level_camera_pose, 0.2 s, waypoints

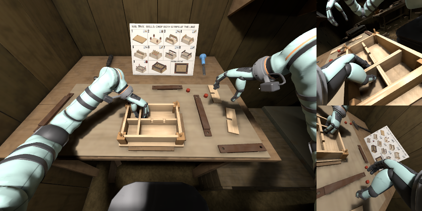R 243 278 291, 0 100 0, -49 0 87, 60, tips 13 3 105, 20 75 105, 6 75 105. L -78 415 269, 0 93 -37, -100 -1 -2, 4, tips 12 -30 105, 19 -46 106, 5 -47 105. Base. Head 1 42. Camera 462, 0 77 63, 100 0 0
R561569323500600500451500587060t500500500i500500500m500500500 L480604317500593463400499498004t500500500i500500500m500500500 B500500500 E500500

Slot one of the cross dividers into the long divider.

R561570323500600500453500588060t500499500i500501500m500501500 L480604317500593463400499498000t501488496i499507497m500505497
